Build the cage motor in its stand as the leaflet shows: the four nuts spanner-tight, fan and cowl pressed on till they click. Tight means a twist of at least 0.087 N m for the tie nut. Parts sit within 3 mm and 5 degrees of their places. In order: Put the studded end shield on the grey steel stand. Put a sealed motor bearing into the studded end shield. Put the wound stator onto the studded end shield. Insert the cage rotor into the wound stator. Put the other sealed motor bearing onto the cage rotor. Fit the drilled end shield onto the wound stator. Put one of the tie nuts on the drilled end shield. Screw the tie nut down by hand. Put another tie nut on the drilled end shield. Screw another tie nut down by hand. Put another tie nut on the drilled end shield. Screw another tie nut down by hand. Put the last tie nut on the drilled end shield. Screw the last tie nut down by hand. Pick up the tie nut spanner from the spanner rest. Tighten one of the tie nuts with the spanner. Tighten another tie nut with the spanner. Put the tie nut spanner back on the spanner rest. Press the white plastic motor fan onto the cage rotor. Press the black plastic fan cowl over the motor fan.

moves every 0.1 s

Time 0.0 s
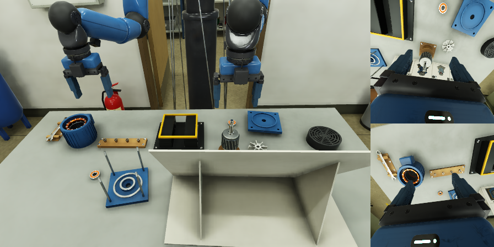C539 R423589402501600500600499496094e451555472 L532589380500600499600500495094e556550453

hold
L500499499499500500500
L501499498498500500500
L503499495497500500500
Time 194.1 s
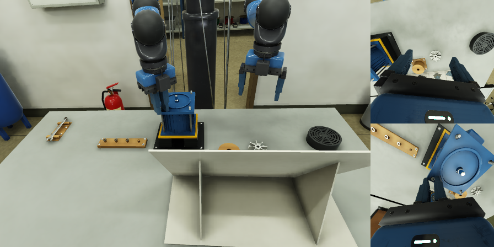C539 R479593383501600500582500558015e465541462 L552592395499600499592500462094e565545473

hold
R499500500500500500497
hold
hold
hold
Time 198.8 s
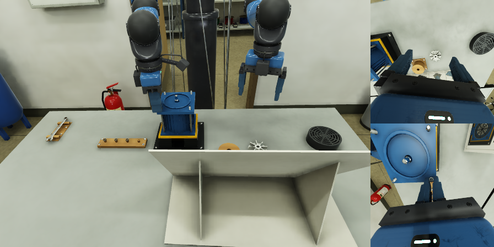C539 R475593385500600499506499400010e464542464 L552592395499600499592500462094e565545473

R500499501500516500500
R500499501500520500500
R501499501500522500500
R501499500500523500500
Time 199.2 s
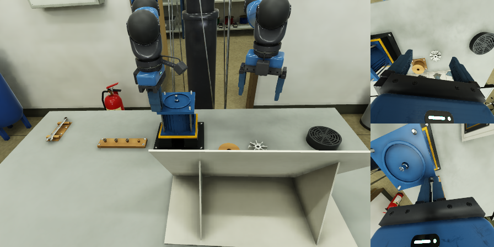C539 R475593386499600500477500403010e464542464 L552592395499600499592500462094e565545473

R501499500499523500500
R501499499499522500500
R502499499500522500500
R502499499499523500500
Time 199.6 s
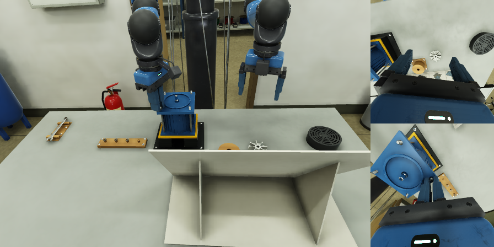C539 R475593386499600500446500416010e464542465 L552592395499600499592500462094e565545473

R502499499499523499500
R502499499499522499500
R501499499499518500500
R501499498499513500500
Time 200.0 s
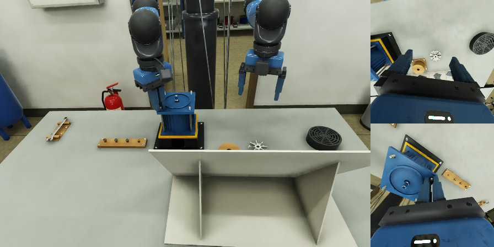C539 R476593387499600500422500438010e464542465 L552592395499600499592500462094e565545473

hold
R500499497500502500500
hold
R500499497499500500500
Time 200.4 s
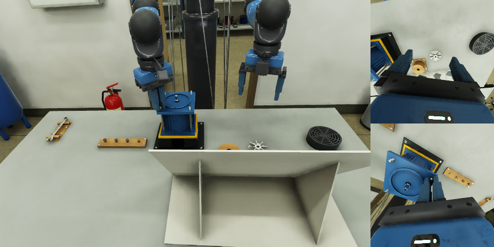C539 R476593387499600501418500443010e464542465 L552592395499600499592500462094e565545473

R500499497499500500515
R500499497499500500505
hold
hold
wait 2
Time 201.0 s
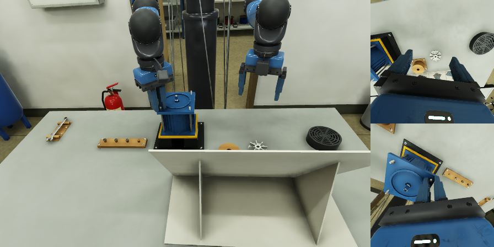C539 R476593386499600500418499443015e464542465 L552592395499600499592500462094e565545473

hold
R500497501
R500495501500499500500
R500495500500498500500
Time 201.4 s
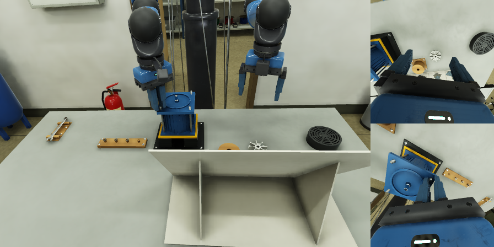C539 R476592386499600500418499442015e464542465 L552592395499600499592500462094e565545473

R500497500500496500500
R499498499500492500500
R499500499500488500500
R499500500500482500500
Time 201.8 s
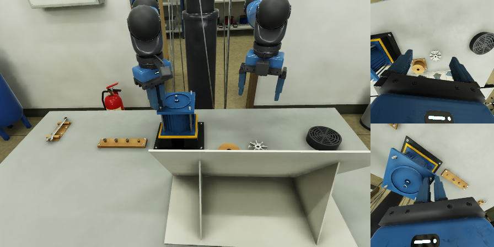C539 R476591386499600500424499435015e464542465 L552592395499600499592500462094e565545473

R499500500500477500500
R499500499500475500500
R499500499500475500500
R500500499500475500500
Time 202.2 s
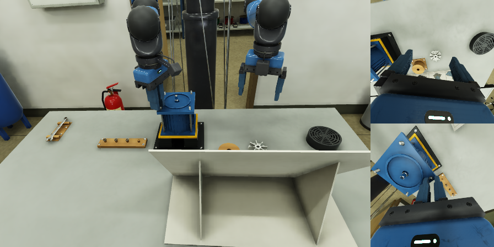C539 R475592386499600500455499411015e464542464 L552592395499600499592500462094e565545473

R500500498500475500500
R500499498500476500500
R500499499500476500500
R500499499500475500500
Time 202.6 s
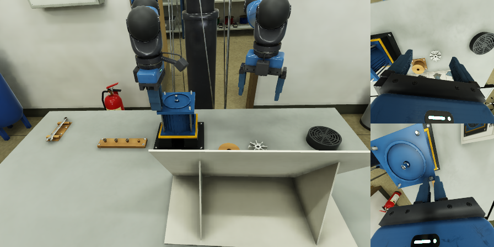C539 R475591385500600500487499401015e464542464 L552592395499600499592500462094e565545473

R500499498500475500500
R500500498500475500500
R500500498500475500500
R500500498500475499500
